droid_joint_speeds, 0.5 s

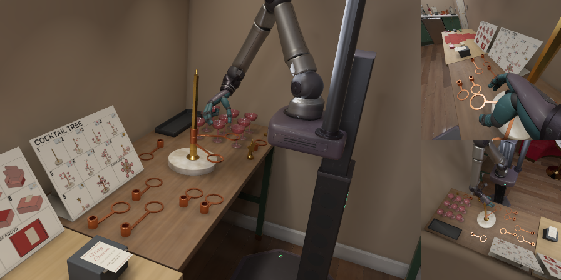R joints 33 37 10 117 51 56 -98, 380 24 239, -41 41 -82, 71 70 0, 67, tips 15 6 124, 24 88 125, 7 88 125, -10 41 66, -22 40 59. Torso joints 779. Base. Camera -151 1326 775, 37 -84 -41, -90 -42 6

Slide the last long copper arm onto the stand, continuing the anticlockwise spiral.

[-0.38, 0.08, 0.25, 0.06, 0.32, -0.37, 0.03, 0.30, 0.000, 0.000, 0.000, 0.000, 0.000, 0.000, 0.000, 0.000, 0.000, 0.000, 0.000, 0.000, 0.000, 0.000, 0.000, 0.001, 0.000, 0.000, 0.000]
